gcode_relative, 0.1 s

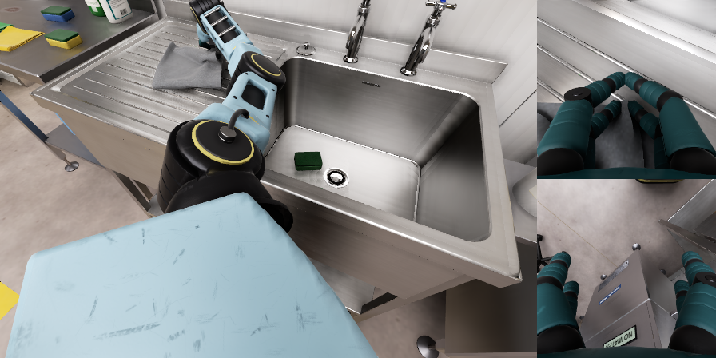R 418 -242 1033, 0 0 -100, 0 100 0, 112, tips 19 -66 131, 19 66 131, -19 66 131, -19 -66 131. L 196 942 926, 11 75 -65, 98 -21 -7, 0, tips 19 4 133, 19 -8 133, -19 -13 133, -19 7 133. Camera 78 71 1300, 20 56 -80, 94 -34 0

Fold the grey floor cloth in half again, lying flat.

T2 G91 G1 X0.0 Y-1.1 Z4.4 A-0.3 B-0.5 C0.0 S0.0
T2 M100 (thumb) 0.0 -5.1 -2.1
T2 M100 (index) 0.0 7.1 -4.8
T2 M100 (middle) 0.0 6.9 -3.9
T2 M100 (ring) 0.0 -6.3 -4.1
